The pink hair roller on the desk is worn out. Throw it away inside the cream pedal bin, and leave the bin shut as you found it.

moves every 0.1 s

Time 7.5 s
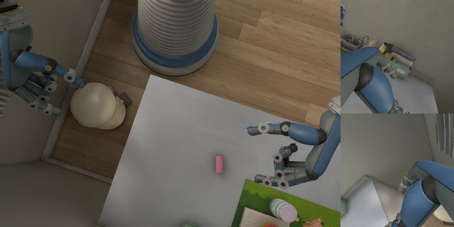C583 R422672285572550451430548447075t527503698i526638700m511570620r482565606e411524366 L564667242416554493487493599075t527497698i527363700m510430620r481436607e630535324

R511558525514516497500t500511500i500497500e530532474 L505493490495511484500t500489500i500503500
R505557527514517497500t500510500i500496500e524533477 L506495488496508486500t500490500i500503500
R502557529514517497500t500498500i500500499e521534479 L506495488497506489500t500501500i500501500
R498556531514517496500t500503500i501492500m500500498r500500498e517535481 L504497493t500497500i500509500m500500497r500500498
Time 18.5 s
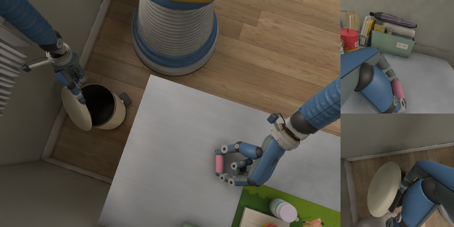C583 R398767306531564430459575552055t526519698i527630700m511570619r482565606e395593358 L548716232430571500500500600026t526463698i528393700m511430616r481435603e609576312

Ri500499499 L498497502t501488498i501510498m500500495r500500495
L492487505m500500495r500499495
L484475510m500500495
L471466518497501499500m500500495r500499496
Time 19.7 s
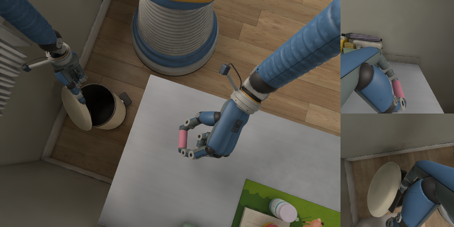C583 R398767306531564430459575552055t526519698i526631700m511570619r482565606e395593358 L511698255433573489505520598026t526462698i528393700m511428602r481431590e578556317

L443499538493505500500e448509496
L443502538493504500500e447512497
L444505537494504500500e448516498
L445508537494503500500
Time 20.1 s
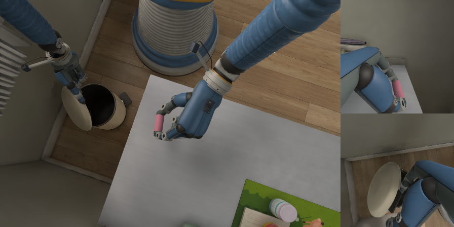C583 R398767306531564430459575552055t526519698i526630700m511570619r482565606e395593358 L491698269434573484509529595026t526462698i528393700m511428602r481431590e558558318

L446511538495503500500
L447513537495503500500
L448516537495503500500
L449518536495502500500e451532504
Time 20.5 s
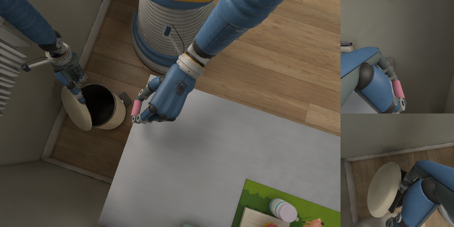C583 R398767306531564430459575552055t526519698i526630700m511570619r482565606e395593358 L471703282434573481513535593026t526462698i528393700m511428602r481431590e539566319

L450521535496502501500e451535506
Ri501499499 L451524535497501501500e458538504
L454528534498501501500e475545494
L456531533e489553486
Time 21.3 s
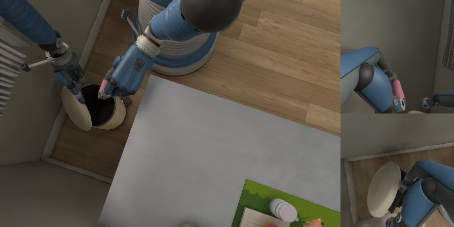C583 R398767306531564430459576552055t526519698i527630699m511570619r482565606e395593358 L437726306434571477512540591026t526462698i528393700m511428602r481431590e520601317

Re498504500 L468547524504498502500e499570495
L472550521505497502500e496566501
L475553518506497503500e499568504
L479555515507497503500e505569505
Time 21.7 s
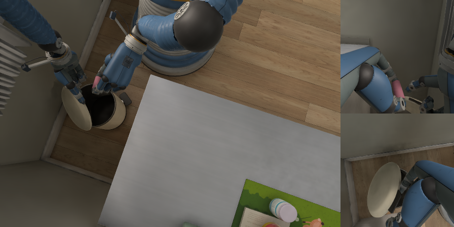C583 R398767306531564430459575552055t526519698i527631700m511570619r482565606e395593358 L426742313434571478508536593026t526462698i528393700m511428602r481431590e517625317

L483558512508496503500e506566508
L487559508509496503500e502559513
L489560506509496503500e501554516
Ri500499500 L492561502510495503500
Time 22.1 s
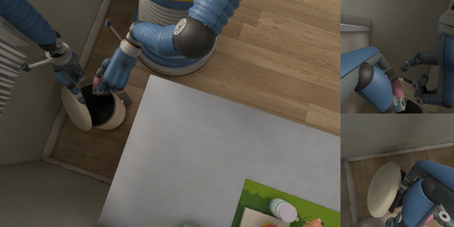C583 R398767306531564430459575552055t526519698i527631700m511570619r482565606e395593358 L418764318432571482502527596026t526462698i528393700m511428602r481431590e518648322

L495562499511494502500
L497562496512494502500
Ri500499499 L497561494512494502500
L497561490513494502500
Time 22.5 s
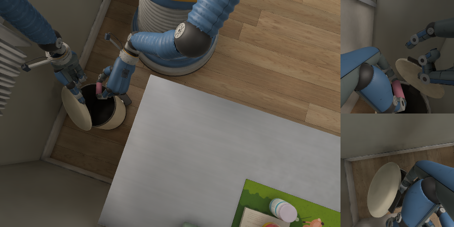C583 R398767306531564430459575552055t526519698i526630700m511570619r482565606e395593358 L415791317430571487493511599026t526462698i528393700m511428602r481431590e519667330

L497559488512494502500
L495556484511494501500
L492551484510495501500
L489540484506496500500
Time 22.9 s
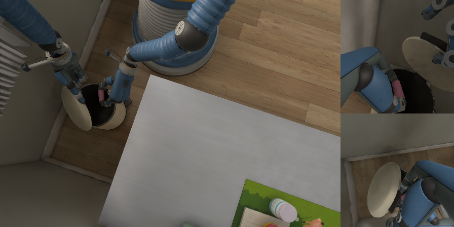C583 R398767306531564430459576552055t526519698i526630699m511570619r482565606e395593358 L411813313428569494486495599026t526462698i528393700m511428602r481431590e520683341

Ri500500501 L489527487
L493512492
Ri500500501 L498503496
hold
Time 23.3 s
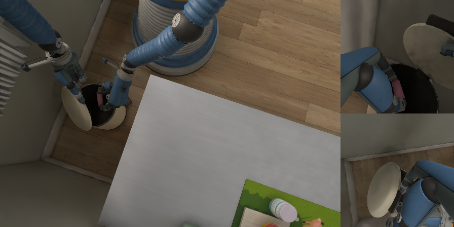C583 R398767306531564430459576552055t526519698i526630700m511570619r482565606e395593358 L407821310428570494485492599026t526462698i528393700m511428602r481431590e518690351

hold
hold
hold
hold
Ri500500499 L502497499
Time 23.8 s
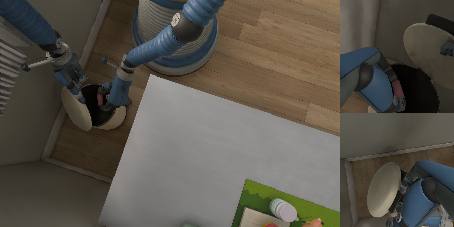C583 R398767306531564430460576552055t526519698i526630700m511570619r482565606e395593358 L407821309429570494484493599026t526462698i528393700m511428602r481431590e517690351

hold
L502497499
L502498500
hold
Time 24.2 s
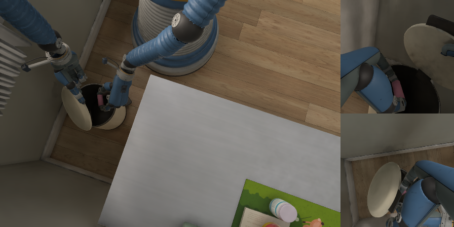C583 R398767306531564430460576551055t526519698i526630699m511570619r482565606e395593358 L408821309429570493484493599026t526462698i528393700m511428602r481431590e517690351

Ri501500500
hold
Lt501494499i501505499
Lt500499500i500501500
Ri500501501 L501497501t500501500i500499500
Lt500503500i500498500
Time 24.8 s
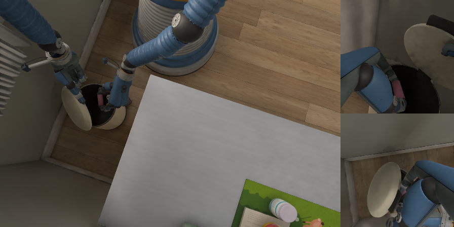C583 R398767306531564430460576551055t526519698i527631700m511570619r482565606e395593358 L408821309429570493484493599028t526464698i528391700m511428602r481431590e517690350

Lt500504500i499497500
Lt500507500i499492500m500501504r500501503
Ri500499500 Lt500514500i499483500m500501509r500502508
Lt500514500i499482500m500502512r500502508
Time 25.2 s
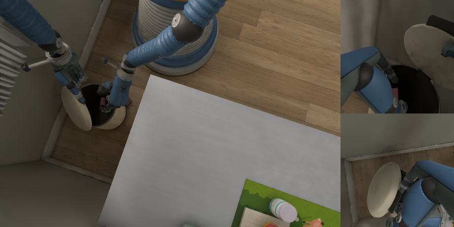C583 R398767306531564430460576552055t526519698i527631700m511570619r482565606e395593358 L408821309429570493484493599045t526475698i527378700m511429608r481433596e517689350

Lt500509500m500501511r500501509
Lm500500508r500502508
Ri500499499 Lr500502506
Lm500500503r500501504
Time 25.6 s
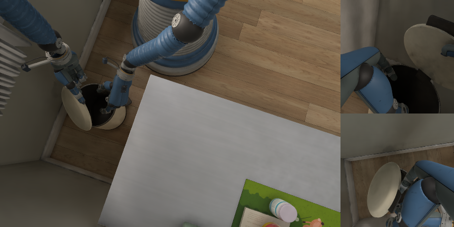C583 R398767306531564430460576552055t526519698i527630700m511570619r482565606e395593358 L408821309429570493484493599055t526480698i526370700m511430618r481435605e517689350

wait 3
L501497500
hold
Ri500500501 L501496500
L505494503
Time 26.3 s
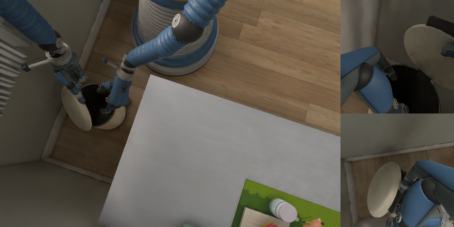C583 R398767306531564430460576551055t526519698i526630699m511570619r482565606e395593358 L408820309429570493484493599055t526481698i526370700m511430620r481435606e518689350

L514488509
L524483517
L533479526501502500500
L538482533503504499500
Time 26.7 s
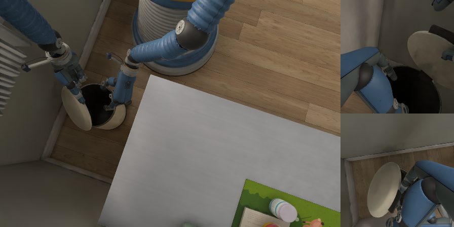C583 R398767306531564430460576551055t526519698i526630700m511570619r482565606e395593358 L416815314430571493484494598055t526480698i526370700m511430620r481435607e521683340

L540488539506506498500e524481468
L538498542508508497500
L535507544510511495500
Ri500500499 L532513544510512495500
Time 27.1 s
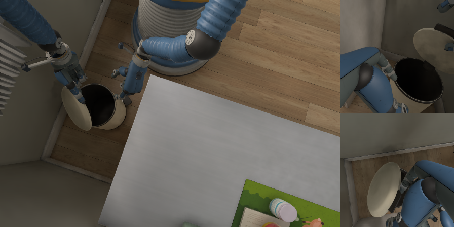C583 R398767306531564430460576551055t526519698i526630700m511570619r482565606e395593358 L430814330433574504491487599055t526480698i526370700m511430620r481435607e529676330

L529515543510512494500
L527515540510511495500
L523510533508508496500
L518505522505505497500
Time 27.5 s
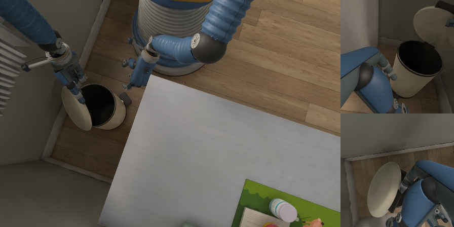C583 R398767306531564430460576551055t526519698i526630699m511570619r482565606e395593358 L441819345439577521502476597055t526481698i526370700m511430620r481435607e532675327

L510501512
L504500504501502499500
Ri500500501 L500499501
hold
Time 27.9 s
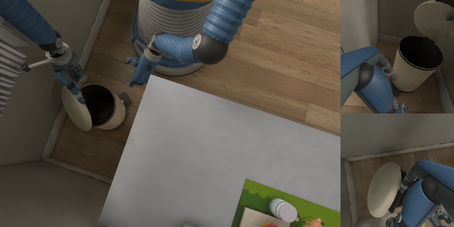C583 R398767306531564430460576551055t526519698i526630699m511570619r482565606e395593358 L443820348441577524504474596055t526480698i526370700m511430620r481435607e533675326

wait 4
L500499501
Ri501499500
hold
hold
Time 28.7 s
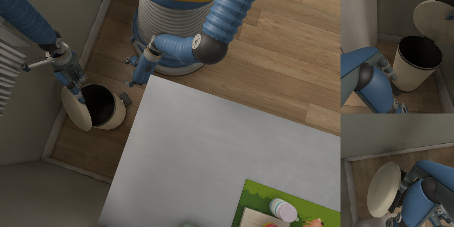C583 R398767306531564430460576552055t526519698i527630700m511570619r482565606e395593358 L443820348441577524505474596055t526481698i526370700m511430620r481435607e533675326

R510505507500499500500i500500499
R520513514500499499500
R531524521500498498500
R535531524499499498500
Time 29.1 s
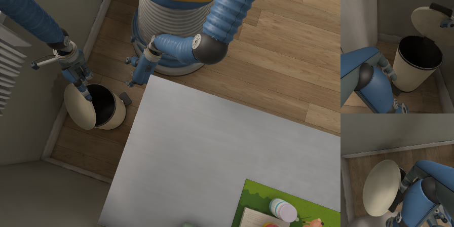C583 R405773311533564430460576551055t526519698i527630699m511570619r482565606e396597357 L443820348441577524504474596055t526481698i526370700m511430620r481435607e533675326

R536537524499498498500i500500501e507542491
R534541524499498497500e507545492
R530543522e504550495
R527543520500499498500e505550497
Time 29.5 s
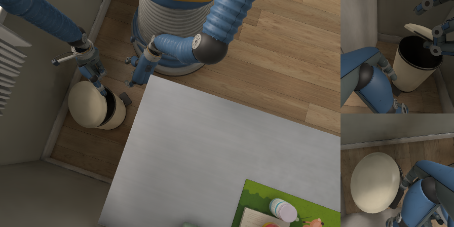C583 R418789319536562430461578549055t526519698i527630700m511570619r482565606e399613354 L443820348441577524504474596055t526481698i526370700m511430620r481435607e533674326

R522542517501499498500e505549499
R517539513
R510536509501499499500
R507531506i500499499
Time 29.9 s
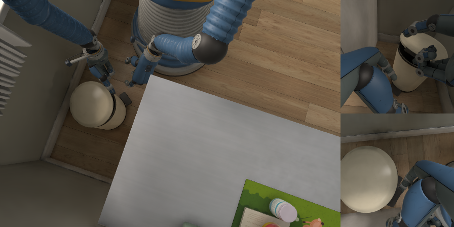C583 R423804323538561430462579548055t526519698i527631700m511570619r482565606e400629354 L443820348441577524504474596055t526481698i526370700m511430620r481435607e533675326

R503525504
R502521503
R501516502500499500500i499500500
R501513501
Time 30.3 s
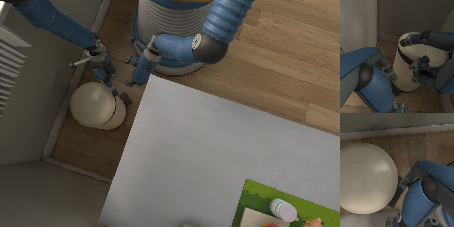C583 R424812324539560431462579548055t526519698i526631699m511570619r482565606e399639356 L443820348441577524504474596055t526481698i526370700m511430620r481435607e533675326

R500509501
R500506500
R500504500
R500503500i501499501
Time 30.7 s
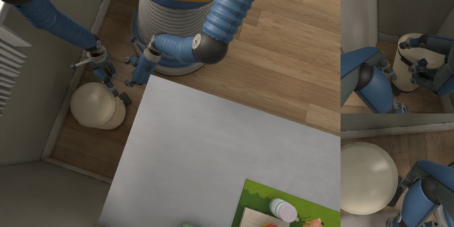C583 R424815324540560431462579548055t526519698i526631699m511570619r482565606e399642357 L443820348441577524505474596055t526481698i526370700m511430620r481435607e533675326

R500503501
R500503501
R501503501i501498500
R501503500i500499500
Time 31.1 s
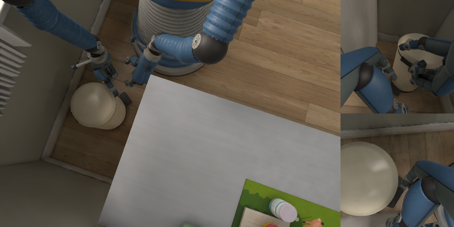C583 R424817324540561431462579548055t526519698i527630700m511570619r482565606e399644357 L443820348441577524505474596055t526481698i526370700m511430620r481435607e533675326

R501503500
R500503500i500501500
R500503500
R500503501
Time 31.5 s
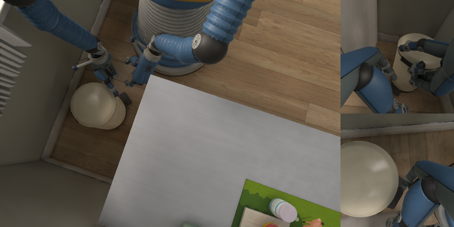C583 R424819324539561431462579548055t526519698i527630700m511570619r482565606e399646358 L443820348441577524505474596055t526481698i526370700m511430620r481435607e533675326

hold
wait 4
R501498500
hold
hold
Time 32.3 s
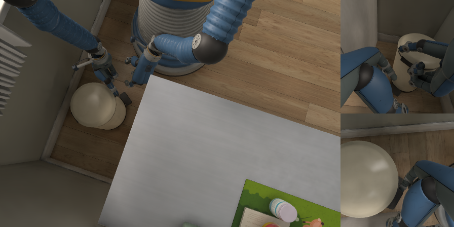C583 R424819324539561431462579548055t526519698i527630700m511570619r482565606e399646358 L443820348441577524505474596055t526481698i526370700m511430620r481435607e533675326

R501499512e499502501
R500499523e497504502
R500496531e494502503
R500489529e492496502
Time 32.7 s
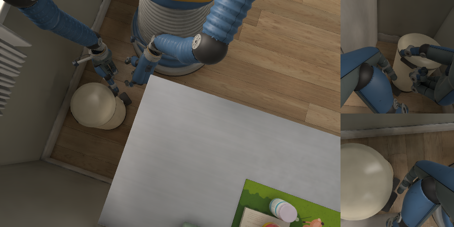C583 R424819330539561431462579548055t526519698i527630700m511570619r482565606e399647358 L443820348441577524505474596055t526481698i526370700m511430620r481435607e533675326

R501474522500501500500e492480498
R502459515e497466493
R503446504e500451490
R504442498501500501500e503445490
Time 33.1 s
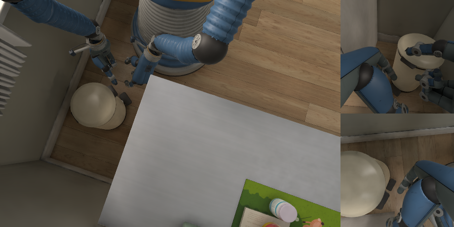C583 R424806337538561431462579549055t526519698i527631700m511570619r482565606e398635356 L443820348441577524505474596055t526481698i526370700m511430620r481435607e533675326

R503442493e502444493
R503445493e503447495
R503454494
R503464496
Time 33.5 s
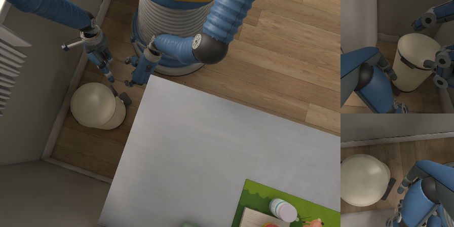C583 R425787335537563432461578550055t526519698i527631700m511570619r482565606e401615353 L443820348441577524505474596055t526481698i526370700m511430620r481435607e533674326

R502480498
R501490499499500500500
hold
hold
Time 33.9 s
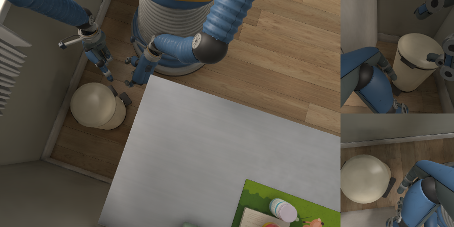C583 R425782334537563431461578550055t526519698i527631700m511570619r482565606e401610353 L443820348441577524505474596055t526481698i526370700m511430620r481435607e533675327

hold
hold
hold
hold
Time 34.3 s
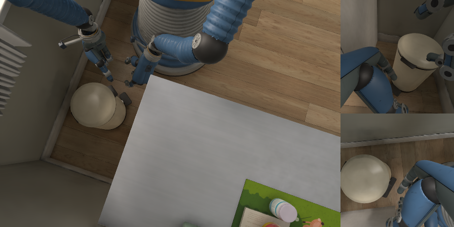C583 R425782334537562431461578549055t526519698i527631700m511570619r482565606e400610353 L443820348441577524505474596055t526481698i526370700m511430620r481435607e533674327

hold
hold
hold
hold
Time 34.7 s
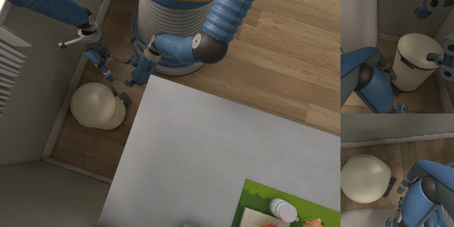C583 R425782334537562431461578549055t526519698i527631700m511570619r482565606e400610353 L443820348441577524505474596055t526481698i526370700m511430620r481435607e533674327

hold
hold
hold
hold
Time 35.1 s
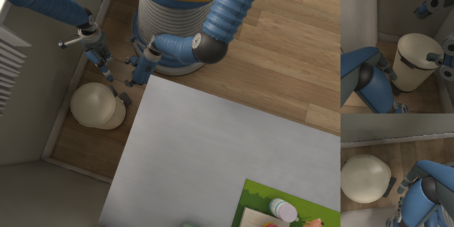C583 R425782334537562431461578549055t526519698i527631700m511570619r482565606e400610353 L443820348441577524505474596055t526481698i526370700m511430620r481435607e533674327

done
